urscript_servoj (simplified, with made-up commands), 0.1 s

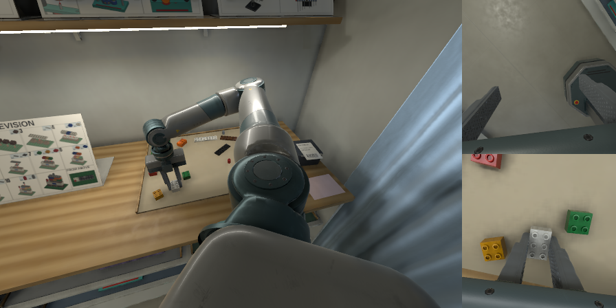R joints 84 79 -97 126 -99 80 -80, 430 -427 23, 0 0 -100, -79 -62 0, 31. L joints 142 63 -111 91 114 -115 29, 494 490 425, 0 0 -100, 0 -100 0, 128. Torso joints 626. Base. Head -72 41. Camera 78 -80 579, 23 -72 -66, -95 -30 0
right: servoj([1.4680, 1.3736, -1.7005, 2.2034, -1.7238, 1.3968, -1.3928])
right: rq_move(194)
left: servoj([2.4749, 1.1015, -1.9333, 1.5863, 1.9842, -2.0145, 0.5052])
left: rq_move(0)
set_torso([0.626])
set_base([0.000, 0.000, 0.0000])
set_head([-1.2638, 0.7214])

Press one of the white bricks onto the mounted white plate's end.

right: servoj([1.4643, 1.3724, -1.7033, 2.2016, -1.7272, 1.3930, -1.3929])
right: rq_move(255)
left: servoj([2.4741, 1.1000, -1.9334, 1.5846, 1.9843, -2.0144, 0.5048])
set_base([0.000, 0.000, 0.0003])
